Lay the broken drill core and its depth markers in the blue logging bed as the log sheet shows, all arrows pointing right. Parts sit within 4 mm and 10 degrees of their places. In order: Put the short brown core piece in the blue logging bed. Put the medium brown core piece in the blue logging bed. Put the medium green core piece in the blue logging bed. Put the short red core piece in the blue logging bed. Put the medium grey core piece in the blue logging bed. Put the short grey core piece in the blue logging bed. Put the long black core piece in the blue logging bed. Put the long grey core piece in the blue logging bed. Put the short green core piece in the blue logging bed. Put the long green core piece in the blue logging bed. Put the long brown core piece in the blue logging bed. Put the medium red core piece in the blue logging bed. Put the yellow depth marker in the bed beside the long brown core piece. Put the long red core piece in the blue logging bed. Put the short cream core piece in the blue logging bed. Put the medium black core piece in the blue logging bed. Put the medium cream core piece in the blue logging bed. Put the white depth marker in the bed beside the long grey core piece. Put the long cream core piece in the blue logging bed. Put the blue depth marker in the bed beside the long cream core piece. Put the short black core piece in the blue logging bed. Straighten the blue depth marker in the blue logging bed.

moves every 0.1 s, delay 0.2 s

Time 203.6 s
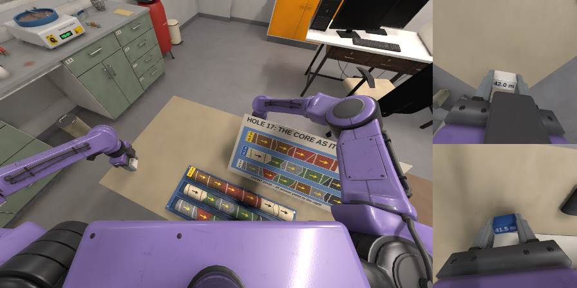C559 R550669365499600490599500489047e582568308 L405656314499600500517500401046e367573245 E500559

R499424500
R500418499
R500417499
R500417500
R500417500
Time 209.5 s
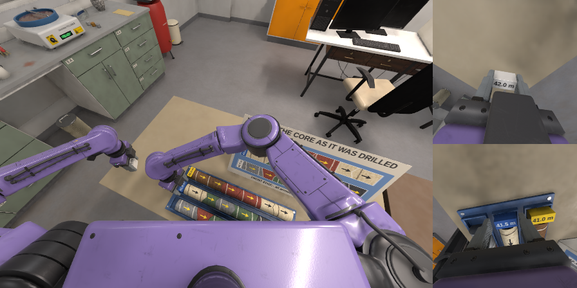C559 R461665292516599494539500592059e529579303 L405657314500600500517500401046e367573245 E500559

R510467505500504500500e515480507
R522463511500509500500e529476511
R536458519500516501500
R548452526500521502500
R555449529501524502500
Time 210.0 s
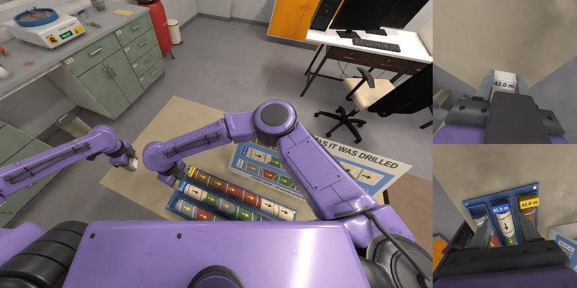C559 R466650294515599493545499589059e535570305 L405656314500600500517500401046e367573245 E500559

R557447529501525501500
R558447529501525501500e566463493
R557447530501525500500e565467487
R557448530501525500500
R559449532501525500500
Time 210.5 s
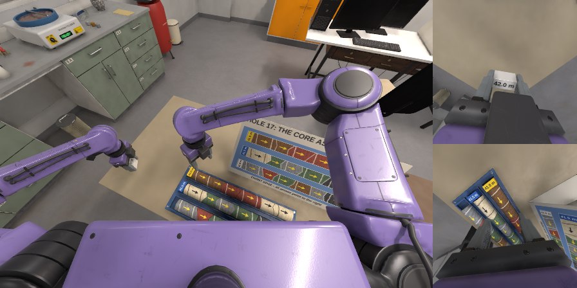C559 R489627307508599491574500567059e563551308 L405656314500600500517500401046e367573245 E500559

R561452532501525500500
R563456533502525500500e553483470
R566461535502525500500
R568467537502525500500
R571474538502526500500
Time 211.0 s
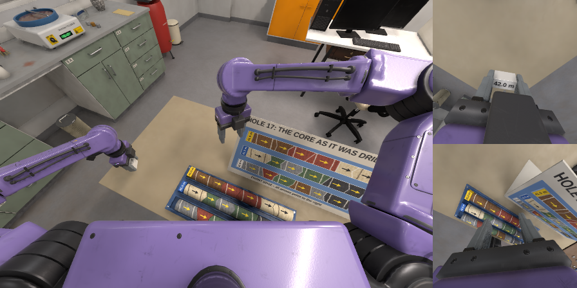C559 R515606322503600492594500535059e589540298 L405656314500600500516500401046e367573245 E500559

R573481539502525499500
R574487540502525499500e530508479
R575491540502525499500
R575494540502526499500
R576495540502526499500
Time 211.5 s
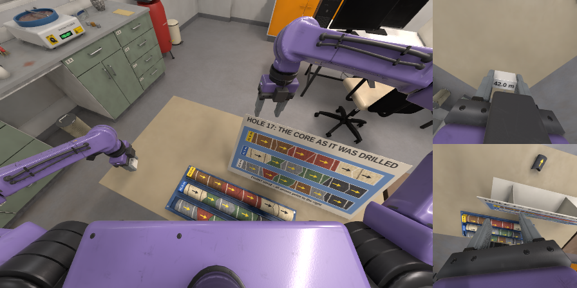C559 R543596337499600495600501501059e607539286 L405656314500600500517500401046e367573245 E500559

R576496540502525498500
R574504539503525498500e507511499
R569518537503525498500e505516504
R556540529502521498500e506522506
R537561519501514498500
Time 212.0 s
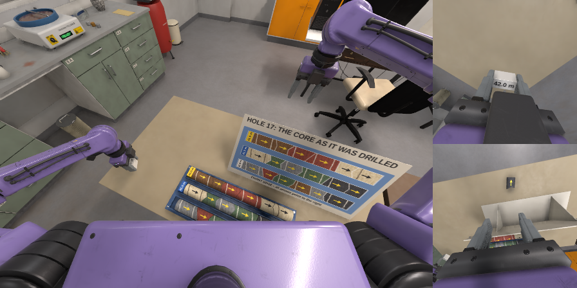C559 R579594357498600498591501459059e614543281 L405656314499600500517500401046e367573245 E500559

R518577509501507498500
R507584503
R502585501
R501585500501500500500e500532510
R500581500e497531511
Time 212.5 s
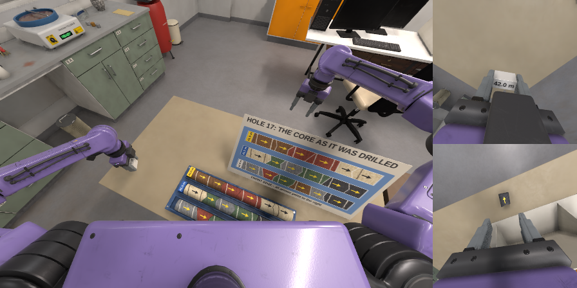C559 R591623364500600499583500444059e616554284 L405656314499600500517500401046e367573245 E500559

R501573500e496530510
R501557500
R501540500
R500523499
R500511499
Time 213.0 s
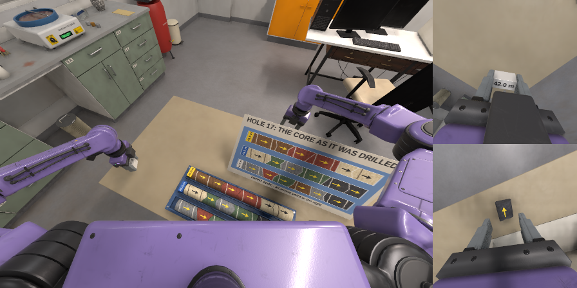C559 R591655364500600500583500444059e614566289 L405656314499600500517500401046e367573244 E500559

hold
hold
hold
hold
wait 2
R499509500500500500514
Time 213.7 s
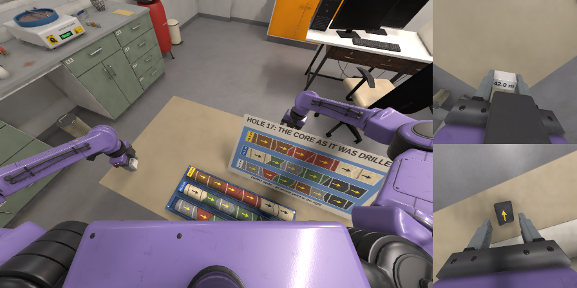C559 R591659364500600500583500445059e613569290 L405656314499600500517500401046e367573245 E500559

R498519500
R497528500
R498528501
R499523500
R500516500
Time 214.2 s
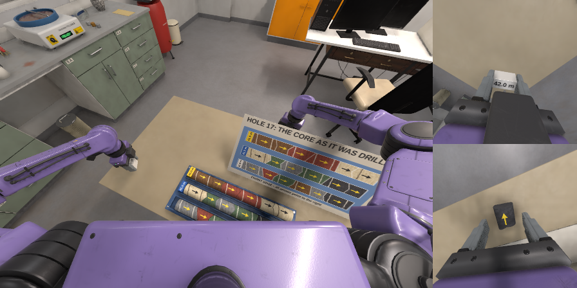C559 R590665364500600500583500444073e612571292 L405656314499600500517500401046e367573245 E500559

R500509499
R500504500
hold
hold
hold
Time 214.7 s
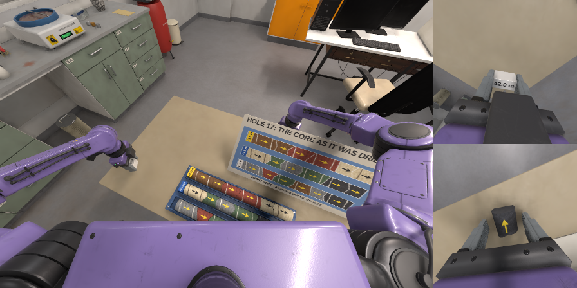C559 R590671364500600500583500445073e610574294 L405656314499600500517500401046e367573245 E500559

hold
R501500500
hold
hold
hold
R500500500500500500462
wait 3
R499499499 L501500500500499500500
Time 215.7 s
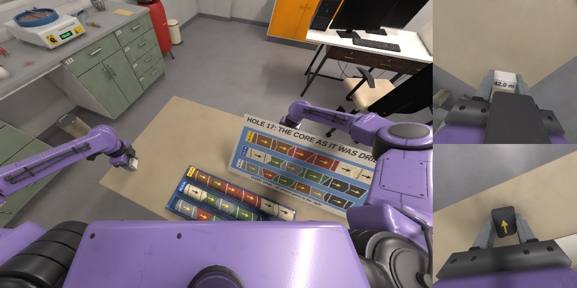C559 R590671364500600500583500444046e610574294 L405656314499600500517500401046e367573245 E500559

R500491499 L503498501500495500500
R500480500e507492495 L507497503500489500500
R501458501e510483491 L515495507500478500500
R499439500e512476488 L522494510500467500500e508475531
R500424500e512469486 L527493513500459500500e511472536
R500420500e509468486 L528493514500456499500
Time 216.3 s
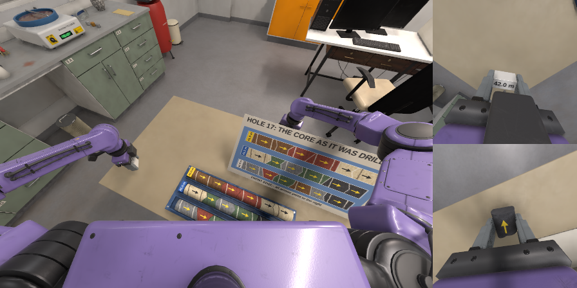C559 R590665364500600500583500445046e612572292 L407655315499600499529500404046e368570248 E500559

R500419500e506470488 L529494514501455499500
R499419500e503473490 L529495514501455499500
R499418500 L529497514501455500500
R499419498499501500500 L529497514500455500500
R497420493499509500500 L529498514500455500500
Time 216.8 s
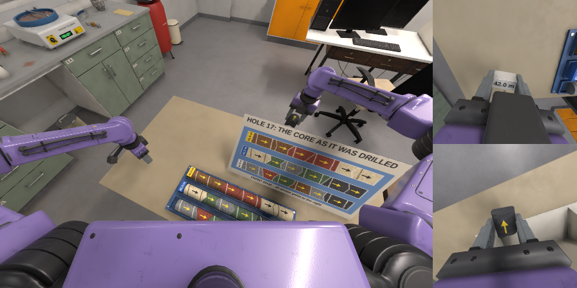C559 R590635364500600501583501444046e616558285 L418653320500600499578500437046e373558264 E500559

R492425484499519500500 L530499514500455499500e526483530
R483439467499532500500 L529500514501455499500e527486528
R474458449499542500500 L529501514501455499500e528489527
R468477435499548500500 L529502514501454500500e530489526
R466490428499550500500 L529502513501454500500e532490525
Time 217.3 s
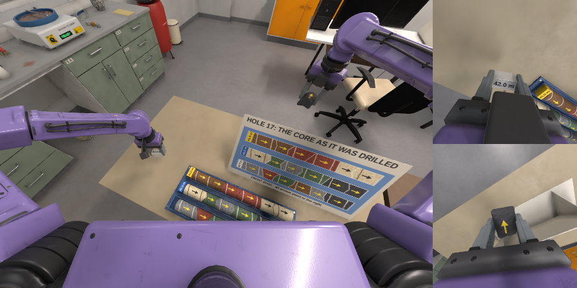C559 R588598359500600501571501429046e616545279 L433652328500600499600500509046e385549279 E500559

R465497426499551501500 L529504514501455500500e534490524
R465500428499550501500e516504465 L529504514501456500500e534491522
R467500435499545501500e516514475 L526505513500460499500
R472500444498538500500e514519485 L522505511500466499500
R480500460498528500500e510516492 L515504508500475500500
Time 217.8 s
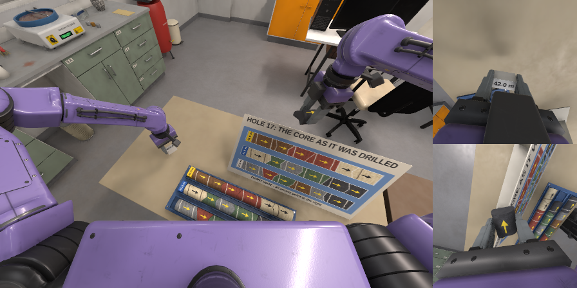C559 R574592329500600502503502400045e624540261 L446654334500600500570500571046e400544291 E500559

R487499474498519500500e506512497 L510503505501484500500
R493500487499510501500e503507499 L505501502501492500500
R497499494
hold
hold
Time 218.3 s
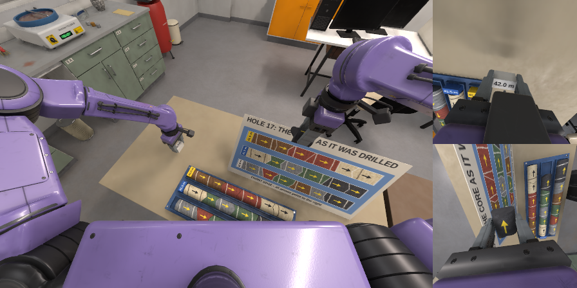C559 R566592312500600500463500407045e628547257 L452656338500600500540500592046e408543296 E500559

hold
hold
B493500500
B481500500
B467500500
B455500500
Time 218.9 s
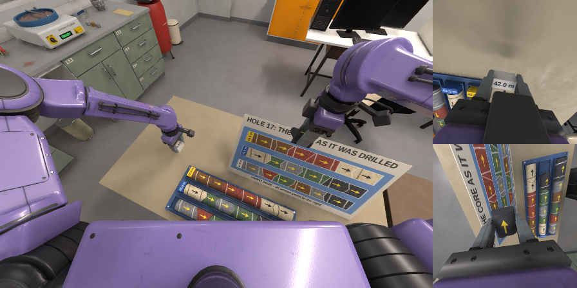C559 R565592311500600500462500408045e628547256 L453656338500600500539500592046e409543295 E500559

B445500499
B437500499
B433500499
B432500500
B435500500
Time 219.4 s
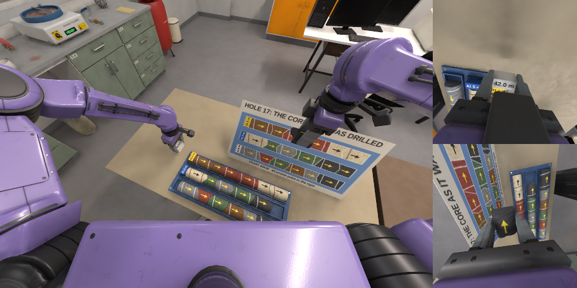C559 R565592311500600500462500408045e628547257 L453656338500600500539500592046e409543296 E500559

B441500500
B450500500
B461500500
B474500500
hold
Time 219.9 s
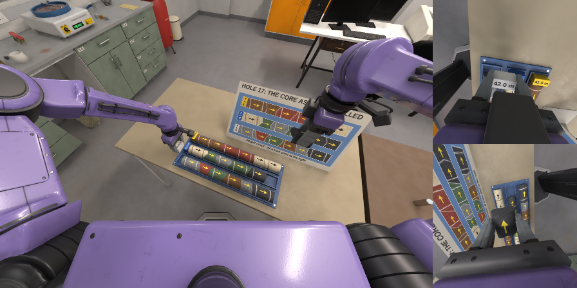C559 R565592311500600500462500408045e628548258 L453655338500600501539499592046e409543297 E500559

hold
hold
L500501502499499500500
hold
L500498498500500500500
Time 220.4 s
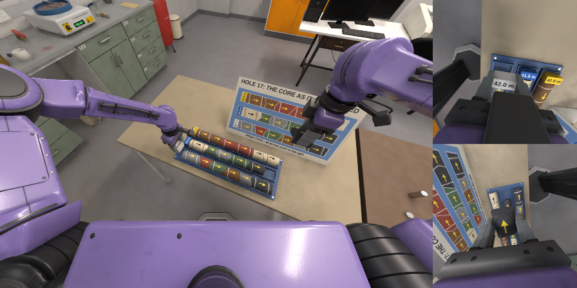C559 R565592311500600500462500408045e628547257 L453656338500600501539499592046e409543296 E500559

hold
hold
hold
hold
hold
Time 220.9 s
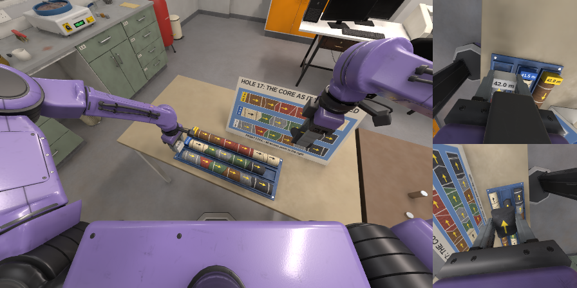C559 R565592311500600500462500408045e628547257 L453655338500600500539500592046e409543296 E500559

hold
R500505499 L500499499
R500515500 L500499499
R500534499 L500499499
R500551498 L500499498
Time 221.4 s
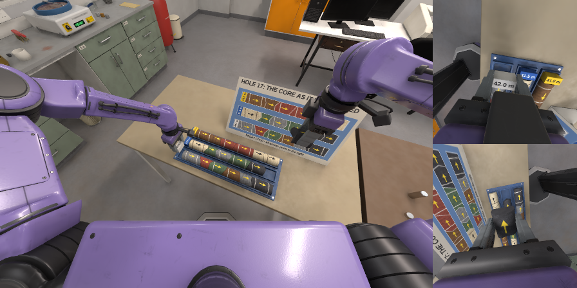C559 R565592311500600500462500408045e628548257 L453656338500600500539500592046e409543296 E500559

R500563497 L500499497
R500567497
R499567497 L499500497
R499568498e501519510 L499501497
R499568498
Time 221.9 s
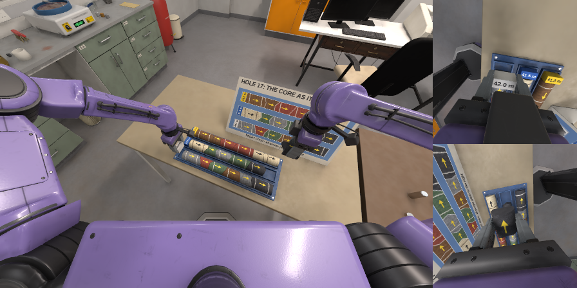C559 R565615310500600500461500408045e630555258 L453655337500600500539500592046e408542295 E500559

R499567497 L500501498
R500560497
R500551498 L500500499
R500537498
R500524499
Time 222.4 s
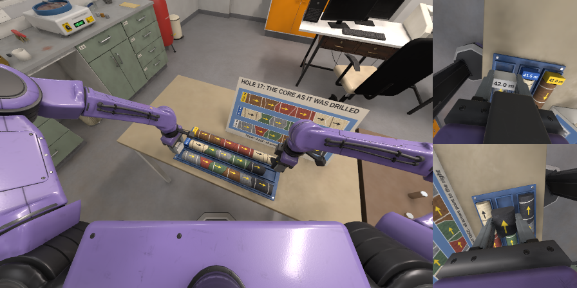C559 R565645310500600499461500408045e629561264 L453656336500600500539500592046e408542295 E500559

R500511499
hold
hold
hold
hold
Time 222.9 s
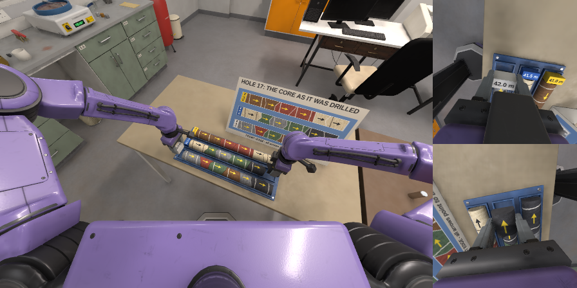C559 R565656309500600500461500408045e628563268 L453656336500600500539500592046e408542295 E500559

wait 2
R500511500 L500511499
R500522500e495506511 L500522499500499500500
R499529501e493508516 L502529499
R497526502e492507516 L503527499
R497521502e493506514 L503522499
R498517500 L501518498
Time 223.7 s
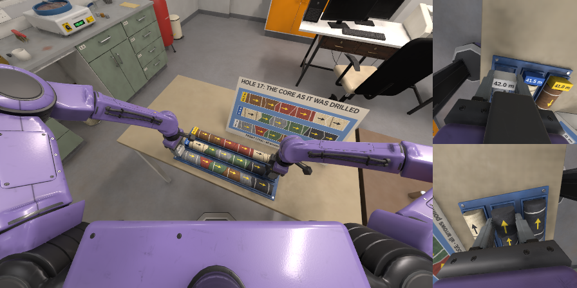C559 R565663309500600500462500408045e627564272 L453663336500600500538500593046e410545298 E500559

R499510499501500500500 L500511499
R500506499 L500507499
hold
hold
hold
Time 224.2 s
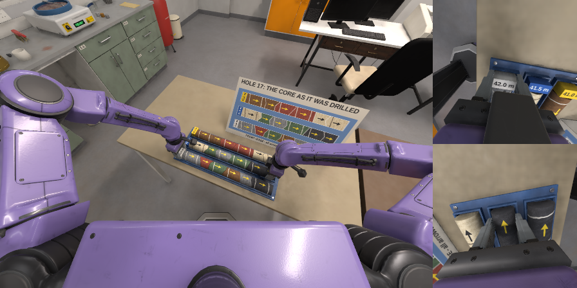C559 R564670310500600500462500408045e624566276 L454670336500600500538500593046e413550301 E500559

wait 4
L501499500
hold
hold
R500501500500500500515 L501499500500500500514
R500501500500500500513 L501499500500500500512
hold
hold
R500495500 L499496500
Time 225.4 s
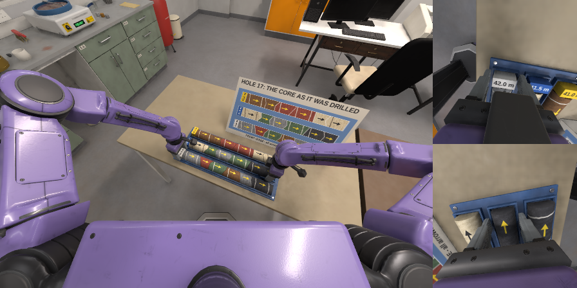C559 R564670310500600500461500408058e624566277 L454669336500600500538500593058e413550301 E500559

R500488500 L499489500e493495495
R500479500 L499480499
R500473499 L500473499
R511462500 L504471510
R530450502 L511473529e504498501
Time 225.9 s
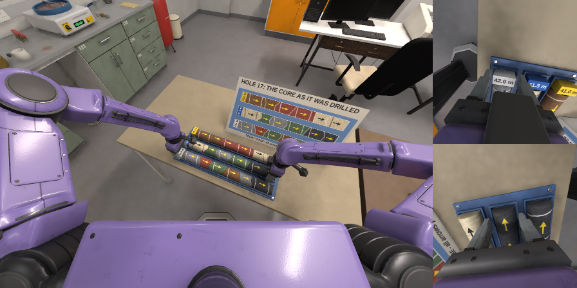C559 R564667310500600500462500408058e625565274 L454667336500600500538500592058e412548299 E500559

R545446504 L517482543e512510509
R549455503 L519492546e518518514
R538472501 L515500536
R521487501 L508502521
R507495500
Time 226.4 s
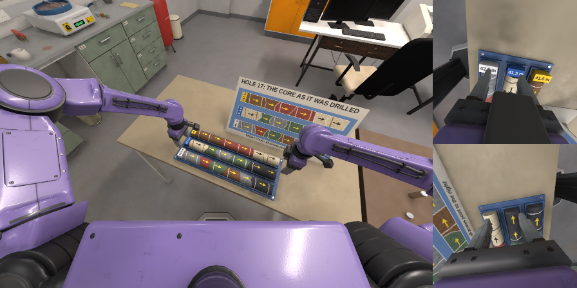C559 R577646311499600501461500408058e634569253 L458656348500600500538500593058e414548301 E500559

hold
hold
hold
R501501500
hold
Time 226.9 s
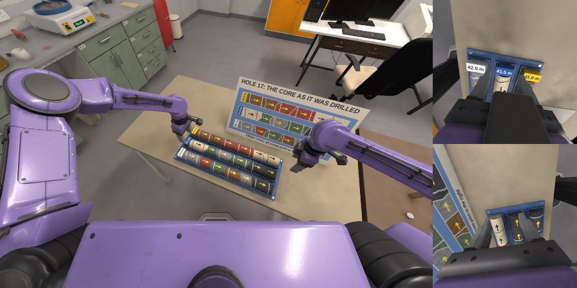C559 R582642311500600500462500408058e635573247 L460656353500600500538500592058e418550302 E500559

hold
hold
hold
hold
L500510499500500500503
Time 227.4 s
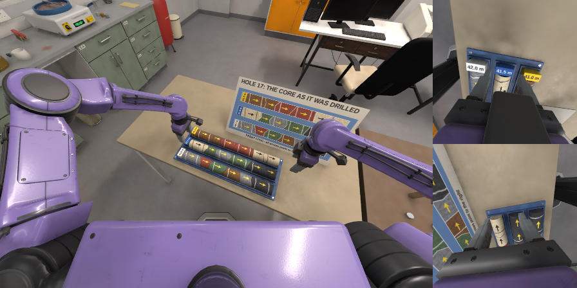C559 R582642311500600500462500408058e635573247 L460656353500600500538500593058e417550302 E500559

L500521499
L500529498500500500497
L500529499
L500523500e503516505
L500517500
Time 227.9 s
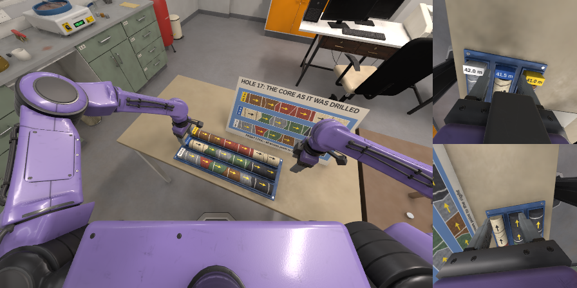C559 R582642311500600500462500408058e635573247 L460662353500600500538500593057e419553304 E500559

L500509500
hold
L500502499
hold
hold
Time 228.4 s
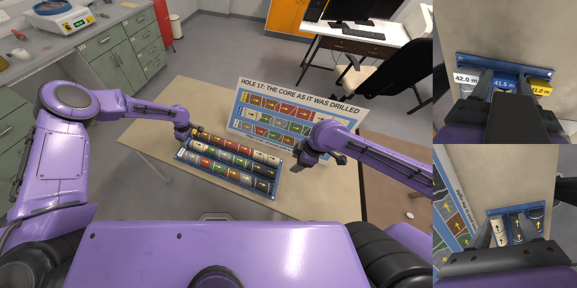C559 R582643311500600500462500408058e635573247 L460669353500600500538500593057e420558305 E500559

hold
hold
L500500500500500500477
hold
hold
L499500499
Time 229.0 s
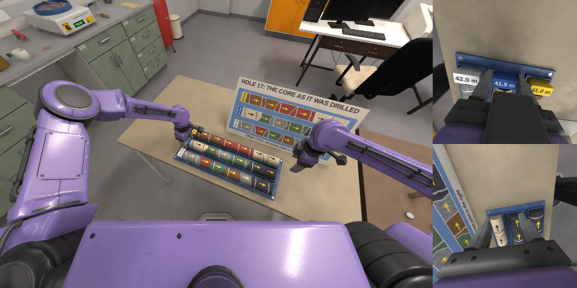C559 R582643311500600500462500408058e635573247 L460669353500600500538500593047e420558305 E500559

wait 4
L500500499500500500500
hold
L501500499
hold
L502500498
hold
hold
hold
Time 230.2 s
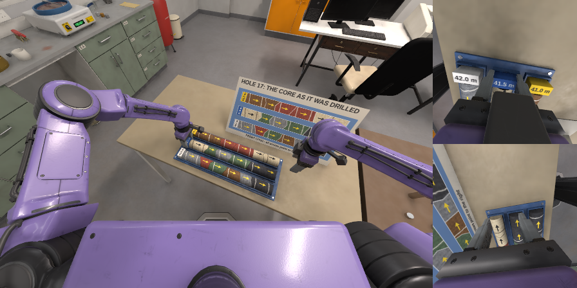C559 R582643311500600500462500408058e635573247 L461670353500600500538500593047e420558305 E500559

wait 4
L500500499500500500514
L500500499500500500511
hold
hold
L500495501
L500488501
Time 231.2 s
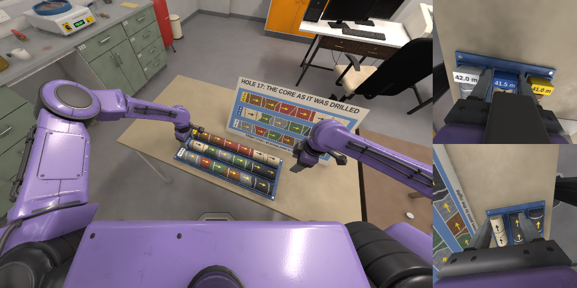C559 R582643311500600500462500408058e635573247 L461670352500600500538500592058e420558305 E500559

L500479500
L500473500
L498470496e490482492
L496472491
L491473479
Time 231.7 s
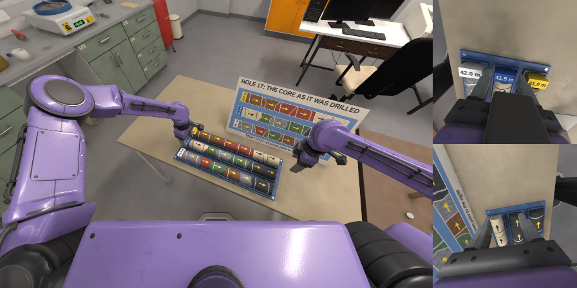C559 R582643311500600500462500408058e635573247 L461664352500600500538500592058e419554304 E500559

L485473464
L480471452e471465471
L478471445e467466465
L479472446e469470464
L481476452e473475465
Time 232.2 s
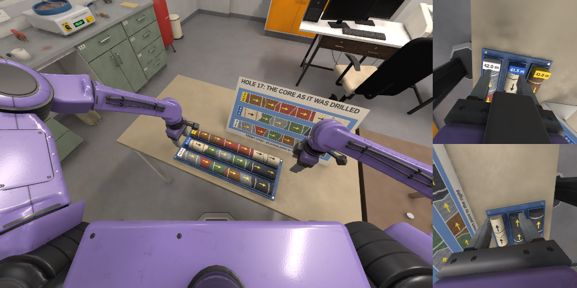C559 R582643311500600500462500408058e635573247 L456651341500600501538499592058e411541296 E500559

L485481462
L489488474
L494493485
hold
hold
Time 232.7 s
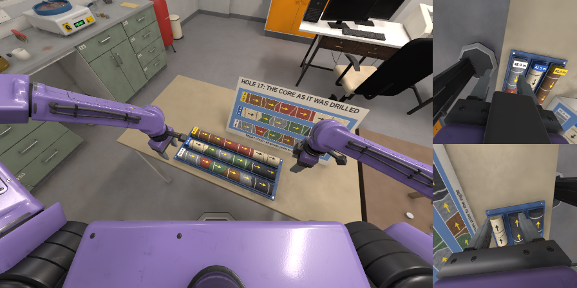C559 R582643311500600500462500408058e635573247 L449641322500600501538499592058e400531281 E500559

hold
hold
hold
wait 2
L499500500
L498500500
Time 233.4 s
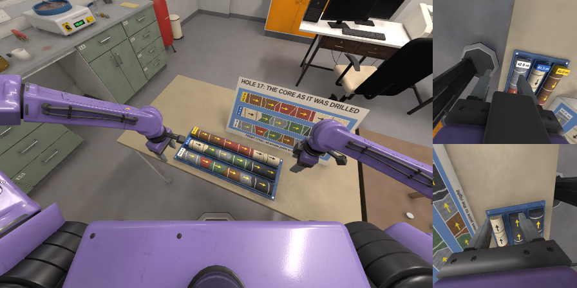C559 R582643311500600500462500408058e635573247 L448640320500600500538500592058e399530280 E500559

hold
hold
hold
hold
hold
hold
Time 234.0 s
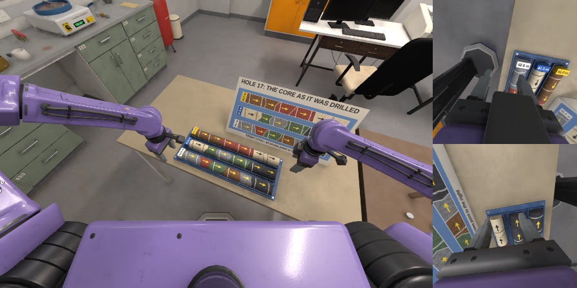C559 R582643311500600500462500408058e635573247 L448640320500600500538500593058e399530280 E500559

hold
hold
hold
hold
hold
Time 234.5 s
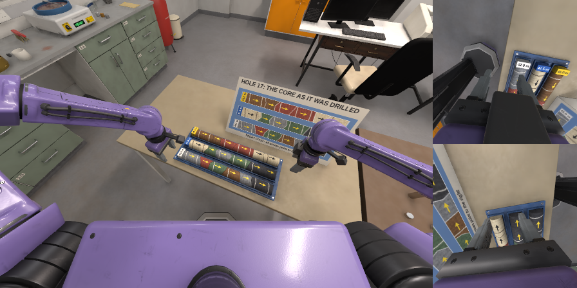C559 R582643311500600500462500408058e635573247 L448640320500600500538500592058e399530280 E500559

done
